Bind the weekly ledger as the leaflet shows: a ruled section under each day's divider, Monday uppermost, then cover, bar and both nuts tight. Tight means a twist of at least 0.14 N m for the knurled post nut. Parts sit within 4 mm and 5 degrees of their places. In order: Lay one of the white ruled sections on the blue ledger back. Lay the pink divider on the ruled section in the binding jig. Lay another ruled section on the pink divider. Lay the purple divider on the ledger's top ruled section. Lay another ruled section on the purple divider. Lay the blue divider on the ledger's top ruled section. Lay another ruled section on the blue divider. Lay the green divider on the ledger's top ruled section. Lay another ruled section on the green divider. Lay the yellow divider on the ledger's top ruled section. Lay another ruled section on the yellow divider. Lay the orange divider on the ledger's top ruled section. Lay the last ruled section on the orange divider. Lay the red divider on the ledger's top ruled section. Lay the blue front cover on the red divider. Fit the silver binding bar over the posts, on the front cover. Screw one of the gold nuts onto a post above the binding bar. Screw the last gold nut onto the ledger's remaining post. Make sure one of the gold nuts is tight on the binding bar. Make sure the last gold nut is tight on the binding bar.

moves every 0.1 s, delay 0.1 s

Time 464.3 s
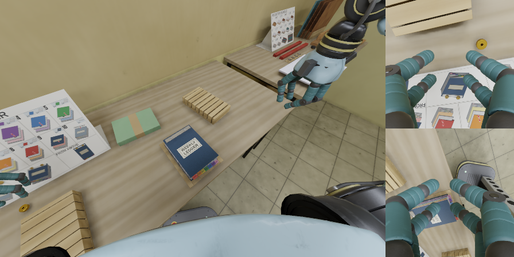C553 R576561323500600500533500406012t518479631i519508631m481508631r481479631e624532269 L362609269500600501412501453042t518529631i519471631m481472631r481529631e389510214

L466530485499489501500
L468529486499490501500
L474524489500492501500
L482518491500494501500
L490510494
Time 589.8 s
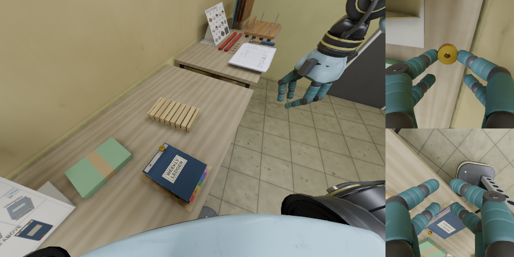C553 R576561323500600500533500406012t518479631i519508631m481508631r481479631e624532268 L331592287500600501407500538021t519516631i519479633m481472631r481528631e385516236

L508430497499493500500
L512434495499488500500e518473499
L515440494500485500500
L515452494500485499500
L513465495500488499500e507489493
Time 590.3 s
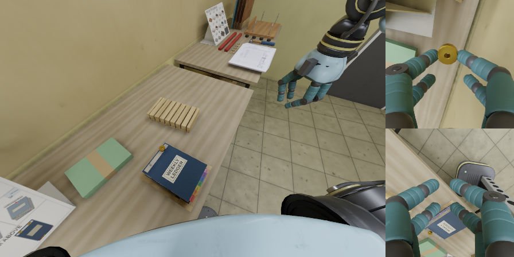C553 R576561323500600500533500406012t518479631i519508631m481508631r481479631e624532268 L334566285499600501403499526021t519516631i519479633m481472631r481528631e392506234

L509479497
hold
hold
hold
hold
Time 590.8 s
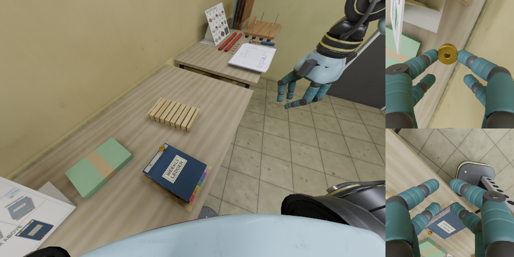C553 R576561323500600500533500406012t518479631i519508631m481508631r481479631e624532268 L337559285500600500402500518021t519516631i519479633m481472631r481528631e392505232

hold
B499497498
B494487492
B488472483
B482459475
L510493497 B478450469
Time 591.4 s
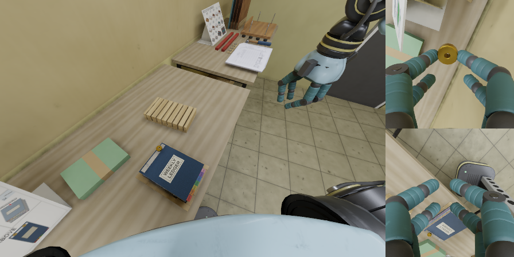C553 R577561323501600500533500406012t518479631i519508631m481508631r481479631e631533266 L338561285501600500402501518021t519516631i519479633m481472631r481528631e399504232

B476445467
B476446467
B479453471
B484463477
B490476486
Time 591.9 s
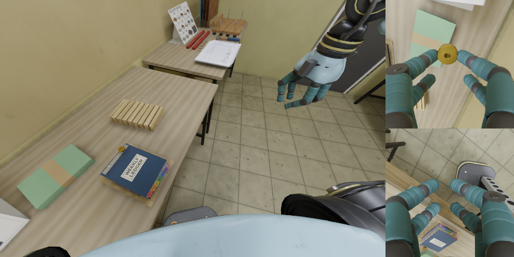C553 R575562323500600500533500406012t518479631i519508631m481508631r481479631e624532267 L336559285500600500402500518021t519515631i519479633m481472631r481528631e392505233

hold
hold
hold
hold
hold
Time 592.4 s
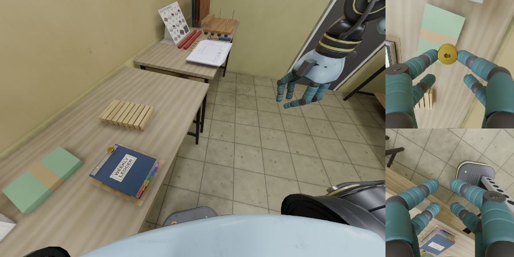C553 R576561323501600500533500406012t518479631i519508631m481508631r481479631e625532268 L337560285501600500402501518021t519515631i519479633m481472631r481528631e393505232

hold
hold
hold
hold
hold
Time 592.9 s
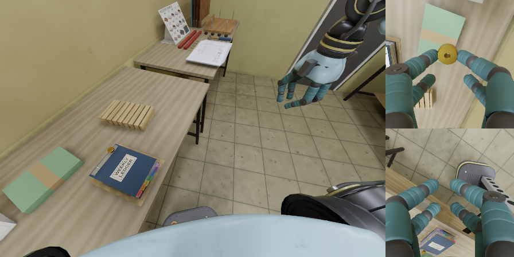C553 R576561323500600500533500406012t518479631i519508631m481508631r481479631e624532268 L337559285500600500402500518021t519515631i519479633m481472631r481528631e392505232

hold
hold
L506502499500498500500
L510506501500495500500e500500494
L519513503500490499500e500499488
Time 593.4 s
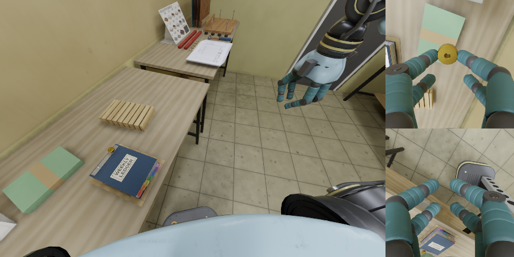C553 R576561323500600500533500406012t518479631i519508631m481508631r481479631e624532268 L337560285500600500401500517021t519515631i519479633m481472631r481528631e392505232

L528519506500485499500e499500484
L536524508501481499500e500499483
L540527510501479499500
L542528510501478499500e501499488
L543529510500478498500e500500491
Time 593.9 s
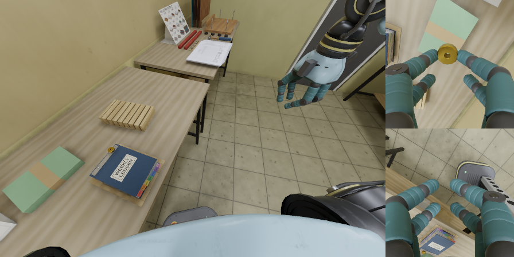C553 R576561323500600500533500406012t518479631i519508631m481508631r481479631e624532268 L349569288501600501400501495021t519515631i519479633m481472631r481528631e393504226

L543529510501478498500e497504491
L543530510501478498500
L543530510501478498500e498502498
L543529509501478498500e497504500
L544529509501477498500
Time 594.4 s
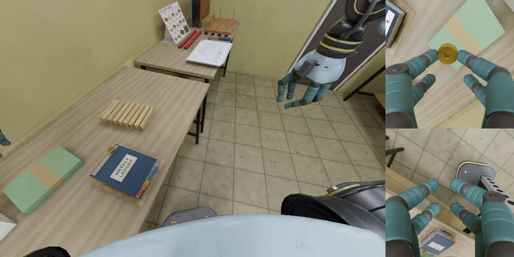C553 R576561323500600500533500406012t518479631i519508631m481508631r481479631e624532268 L366581292502600502406502465021t519515631i519479633m481472631r481528631e392504224

L543529509501477498500e500500508
L543529510500477498500e498502510
L543529510500478498500
L543530510501478498500e497504515
L543531509501478498500e496506516
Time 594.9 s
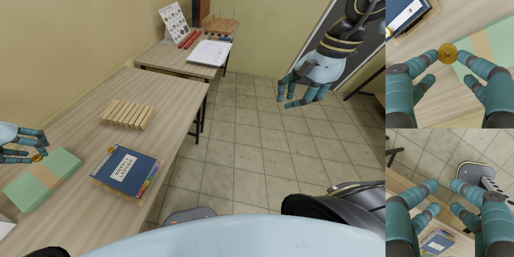C553 R576561323500600500533500406012t518479631i519508631m481508631r481479631e624532268 L383592297503600503422504438020t519515631i519479633m481472631r481528631e392504228

L542533508501480498500
L540535506501482498500
L535539502501487499500
L530541499501492499500
L523536496501496499500
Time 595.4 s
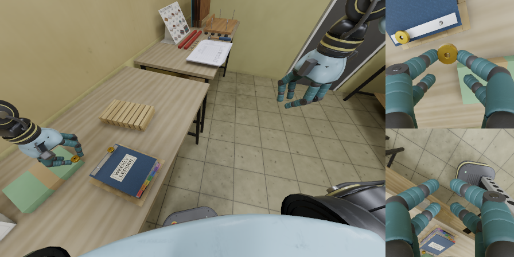C553 R576561323500600500533500406012t518479631i519508631m481508631r481479631e624532268 L399606300503600504440505420020t519515631i519479633m481472631r481528631e393505239

L516528495
L509516496
hold
hold
hold
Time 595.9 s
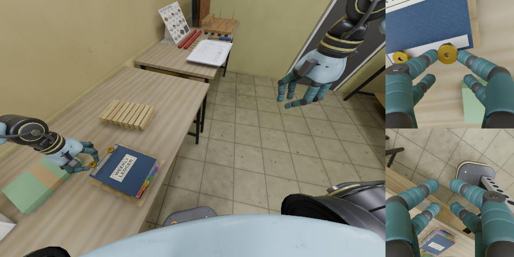C553 R576561323500600500533500406012t518479631i519508631m481508631r481479631e624532268 L404615299504600505442506419020t519515631i519479633m481472631r481528631e394506244

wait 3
L499500499
hold
hold
L500502499
L500503499
L500505499
L500507499
